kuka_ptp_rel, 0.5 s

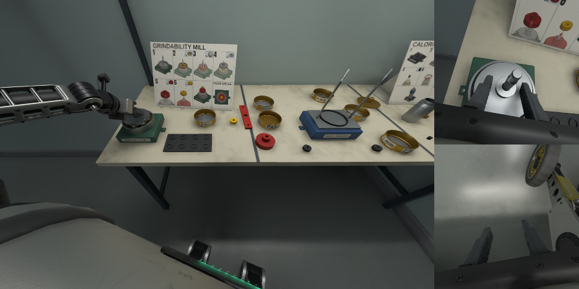R joints -39 15 5 77 -141 33 -55, 94 -328 487, 18 11 -98, -50 87 0, 50. L joints 55 92 -75 105 -127 37 49, 465 509 907, 65 17 -74, 25 -97 0, 47. Torso joints 403. Base. Camera 113 25 1273, 61 21 -76, 33 -94 0

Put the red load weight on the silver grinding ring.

L: PTP_REL {A1 0.79, A2 5.57, A3 1.44, A4 6.89, A5 1.74, A6 2.23, A7 0.43}
